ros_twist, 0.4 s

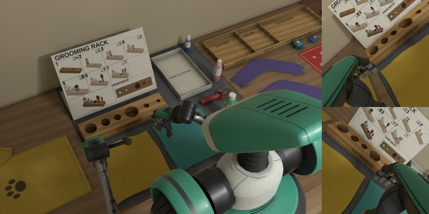R 439 -6 139, -1 4 -100, 100 7 0, 71, tips 15 4 124, 21 88 125, 4 91 125, -12 90 122, -27 89 109. L 448 250 138, -1 -4 -100, -99 16 0, 71, tips 15 -3 125, 21 -88 125, 4 -91 125, -12 -90 122, -28 -89 109. Base. Camera -240 456 1272, 53 -35 -77, -53 -85 3

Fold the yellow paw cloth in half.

right_twist: {linear: {x: -0.022, y: 0.067, z: -0.157}, angular: {x: 0.02, y: 0.01, z: 0.03}}
right_gripper: {position: 0.054}
right_thumb: {thumb_x: 0.000, thumb_y: 0.016, thumb_z: 0.000}
right_index: {index_x: 0.000, index_y: -0.014, index_z: 0.000}
right_middle: {middle_x: 0.000, middle_y: -0.021, middle_z: 0.000}
right_ring: {ring_x: 0.000, ring_y: -0.014, ring_z: 0.000}
right_little: {little_x: 0.000, little_y: -0.016, little_z: 0.000}
left_twist: {linear: {x: -0.018, y: -0.015, z: -0.157}, angular: {x: 0.00, y: 0.01, z: -0.03}}
left_gripper: {position: 0.055}
left_thumb: {thumb_x: 0.000, thumb_y: -0.015, thumb_z: 0.000}
left_index: {index_x: 0.000, index_y: 0.014, index_z: 0.000}
left_middle: {middle_x: 0.000, middle_y: 0.020, middle_z: 0.000}
left_ring: {ring_x: 0.000, ring_y: 0.013, ring_z: 0.000}
left_little: {little_x: 0.001, little_y: 0.016, little_z: -0.001}
cmd_vel: {linear: {x: 0.000, y: 0.000}, angular: {z: 0.000}}
